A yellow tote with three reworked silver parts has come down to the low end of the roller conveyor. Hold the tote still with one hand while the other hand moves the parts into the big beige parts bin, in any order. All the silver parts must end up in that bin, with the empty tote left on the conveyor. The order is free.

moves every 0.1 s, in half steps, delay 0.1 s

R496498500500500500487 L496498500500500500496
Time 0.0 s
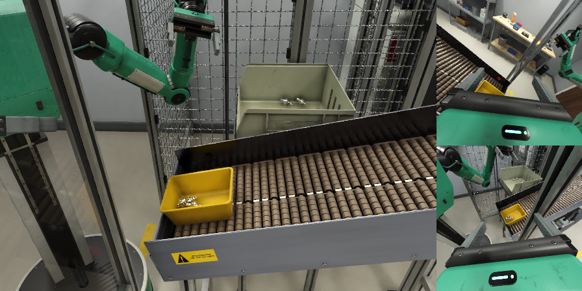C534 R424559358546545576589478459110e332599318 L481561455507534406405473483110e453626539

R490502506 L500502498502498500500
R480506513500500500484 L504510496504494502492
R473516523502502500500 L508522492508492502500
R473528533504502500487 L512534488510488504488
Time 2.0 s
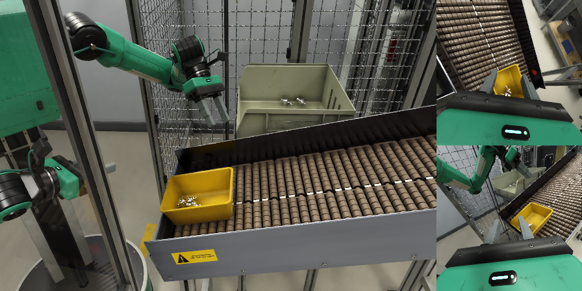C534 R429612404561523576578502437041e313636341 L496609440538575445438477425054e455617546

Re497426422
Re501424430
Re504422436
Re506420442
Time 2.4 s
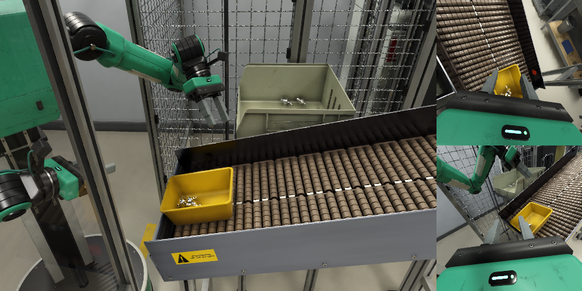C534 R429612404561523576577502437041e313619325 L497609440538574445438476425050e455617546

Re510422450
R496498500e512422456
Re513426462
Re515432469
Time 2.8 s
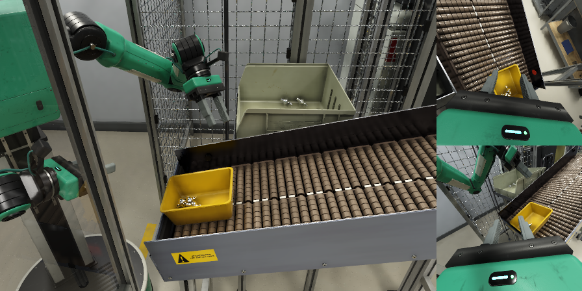C534 R429612404561523576577502437041e315603316 L497609440538574445438476425050e455617546

Re517436475
Re515444481
Re515448485
Re514454489
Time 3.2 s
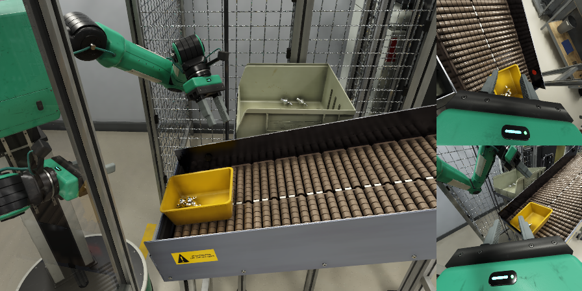C534 R429612404561523576577502437041e318593312 L497609440538574445438476425050e455618546

Re514458491
Re512464492
Re512468494
Re510468494
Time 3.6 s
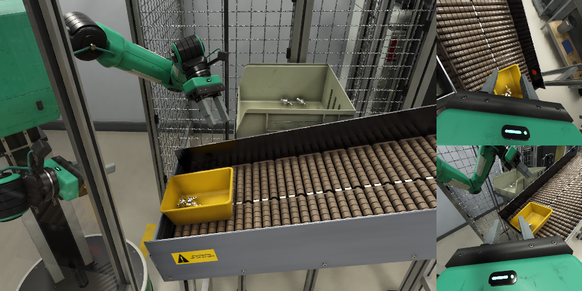C534 R429612404561523576578502437041e321582309 L497609440538574445438476425050e455618546

R496498500e510472496
R496498500500502500500e510476498 L496500500
R506516504500510502500e514490501 L492518492506494502500
R518538513500522508500 L487544484512486506500
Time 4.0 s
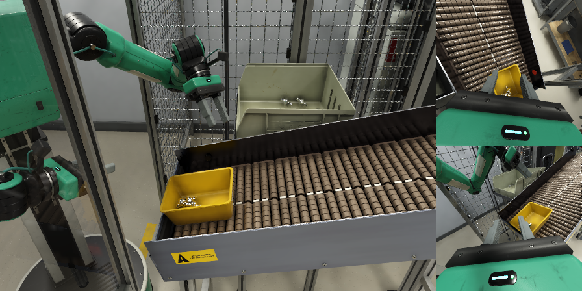C534 R429612404562523575577502436041e323577309 L496609440538575445438476425050e455618546

R525554515500530512500 L483560477516480509500
R528556513500534512500 L483562477518478509500
R528556511498536512500 L477560481518478509500
R524554509498534514500 L467556485516480509500
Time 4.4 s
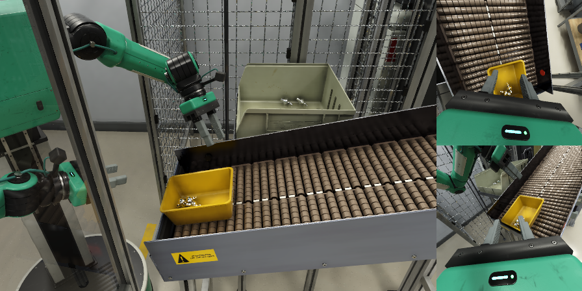C534 R436626407576530557557509419041e333580312 L493624435540584463453484413050e463616540

R522552509498534514500 L456554488516480509500
R522552509499536514500 L448552490518480509500e524514455
R522552507500536512500 L440548492518480509500e532498457
R520556507498534514500 L434546494518480509500e532496455
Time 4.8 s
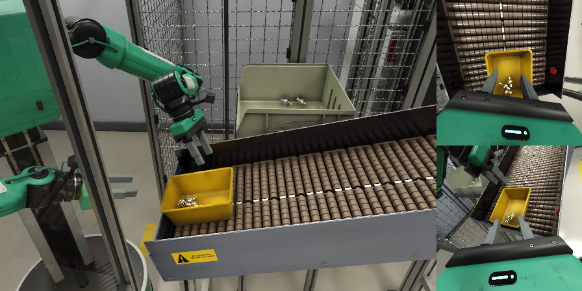C534 R442637409585539536534513407041e343587318 L483636433539590480468493406050e467618531

R518554509498534514500 L436540496516482509500e528500455
R518550509498534512500 L442536496514484508500e524502457
R518546509498532512500 L452528496510486506500e521500463
R516540509500528510500 L464520497508490504500e517496471
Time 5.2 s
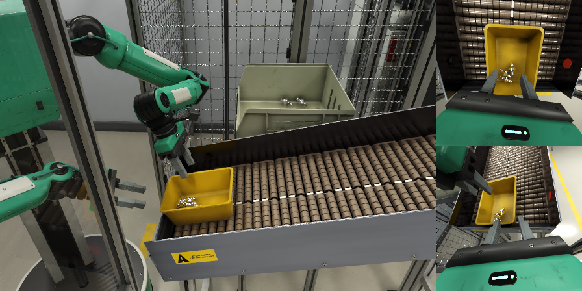C534 R446649410587547514509514401041e353595326 L471644432537593494480502402050e472618522

R512534508500522508500 L476512499e511496482
R508524506500516506500 L488504500502498502500e504498492
R502514502500510504500
hold
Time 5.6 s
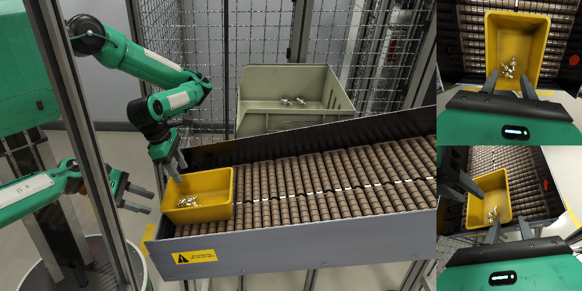C534 R449655411586552504496514401041e357601332 L468645432535593497483504402050e474617520

hold
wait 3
L496496502
R496496500
L496496500
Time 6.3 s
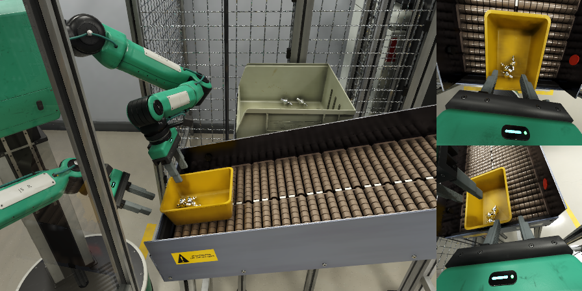C534 R449655411585552503495514401041e357601332 L468645432535594497483504402050e474617520

hold
hold
R512504500500500500503 L500500500500502504503e506490504
R526510501500500500496 L502504498500506506497e514478508
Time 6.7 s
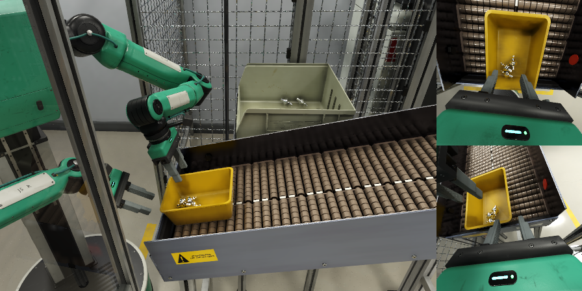C534 R449655411585552503495514401041e358601332 L468645432535594497482503402050e474617520

R536516501 L508506496500508510500e520466511
R538518501 L510508494499510514500e522460513
R534516499 L512510492499512518500e516466513
R526514501 L512510492501514520495
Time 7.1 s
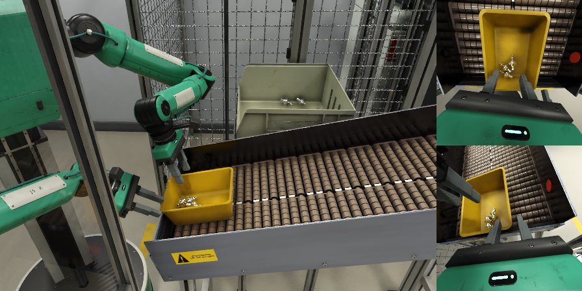C534 R456658411585552503495514401037e361602335 L470647431528596496477502403047e477611522

R522512501 L514510493501516522500
R520512501 L514512493499516522500
R514508502 L512516494499514520500
R508504502500500500475 L510516496501512516500
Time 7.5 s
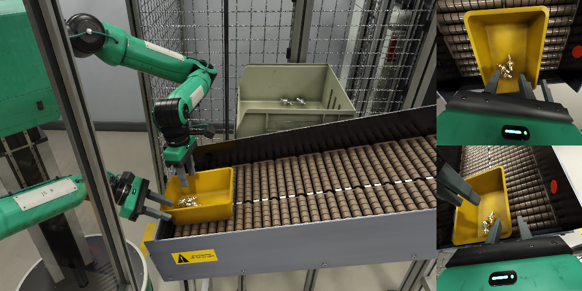C534 R462662411585552503495514401037e364603338 L474650429510599494465498406042e479607524

R504500498 L508516498500508510500
R500498498500500500469 L504514498500506506503
L500512498500502504500
L498510498500500502494
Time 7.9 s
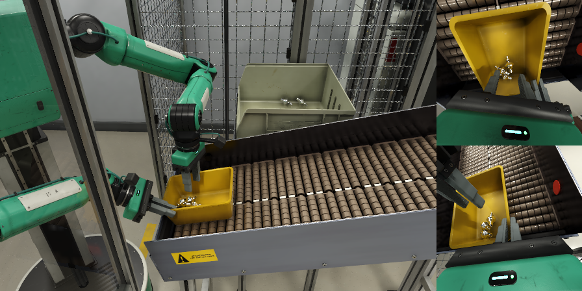C534 R464662411585552503495514401007e364603339 L476654429502600494460495409045e478607524

L498504500500500500500
hold
L496498500500500500505
L496498500
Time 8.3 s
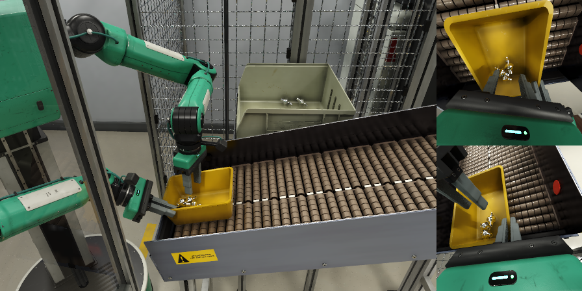C534 R464662411585552503495514401007e364603339 L476655428501600494460495409045e478608524

hold
hold
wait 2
L496508500
L496520500
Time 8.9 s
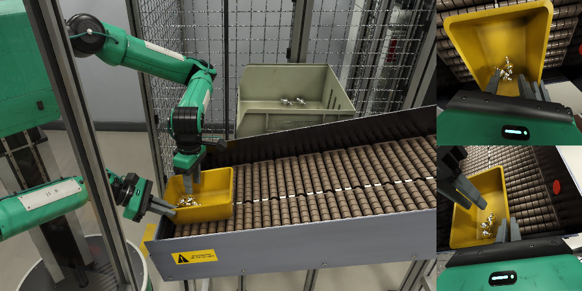C534 R464662411585552503495514401007e364603339 L476656428501600494460495409040e478608524

L496532498498498498500
L496540498
L496542498
L496538496
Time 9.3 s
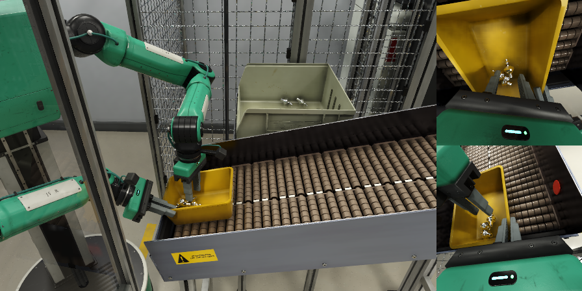C534 R464662411585552503495514401007e364603339 L476664428502600493461495408040e476611524

L498532496
L498528498
L498524498
L498520498
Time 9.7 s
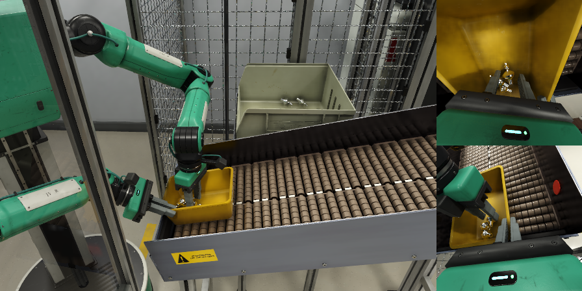C534 R464662411585552503495514401007e364603339 L476671427502600493461495408040e475613524

L498514500
L496510500
hold
hold
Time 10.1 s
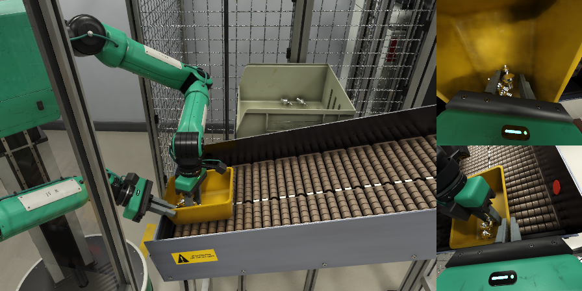C534 R464662411585552503495514401007e364603339 L476674427502600493461495408040e474615524

L498498500500500500460
hold
hold
hold
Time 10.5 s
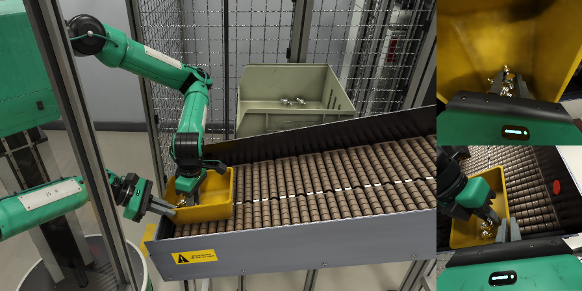C534 R464662411585552503495514401007e364603339 L476674427502600493461495408027e474615524

L498496500
L498490502
L496480504
L496466504
L494454504
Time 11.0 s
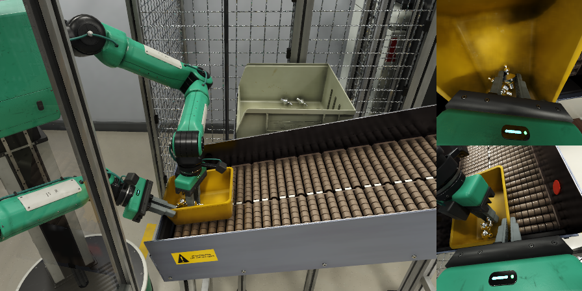C534 R464662411585552503495514401007e364603339 L476672427502600493461495408027e475613524

L492438504
L488428504
L488420504
L488420502
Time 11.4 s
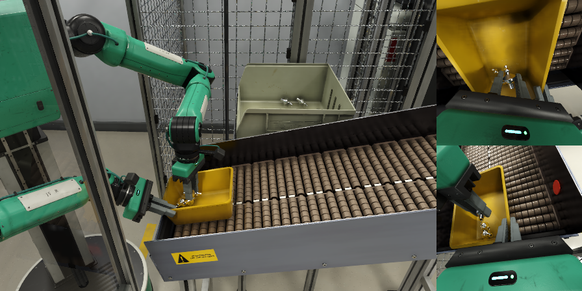C534 R464662411585552503495514401007e364603339 L474660428502600493461494408027e477610525

L490434502
L494454502
L496476500
hold
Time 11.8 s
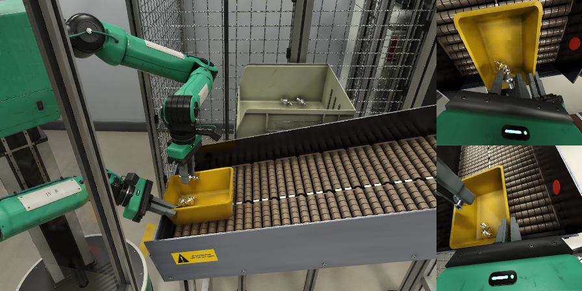C534 R464662411585552503495514401007e364603339 L473646428502600493461495408027e480606523

hold
hold
L506486510500498496500
L517472521498496492500
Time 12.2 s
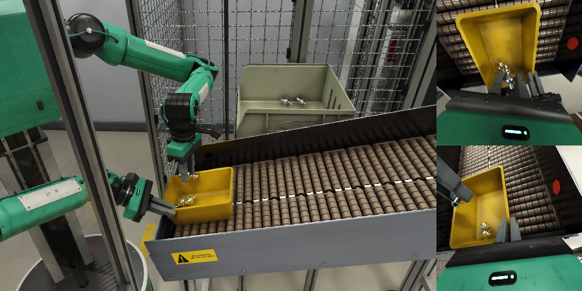C534 R464662411585552503495514401007e364603339 L473646428502600493461495408027e480606523

L529456531499492486500
L537444539499490482500
L544434546497490478500
L548428552497488474500
